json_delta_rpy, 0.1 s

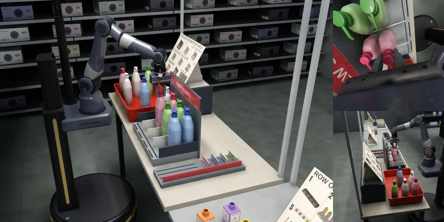R 422 -258 1061, 1 0 -100, -100 0 -1, 31. Base. Camera -111 -1963 1799, 29 86 -43, 95 -32 -1

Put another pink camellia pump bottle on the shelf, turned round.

{"arm": {"position": {"x": 0.4, "y": -0.2, "z": -5.0}, "rotation": {"roll": 0.0, "pitch": 0.1, "yaw": -0.5}, "grip": 0.15}}
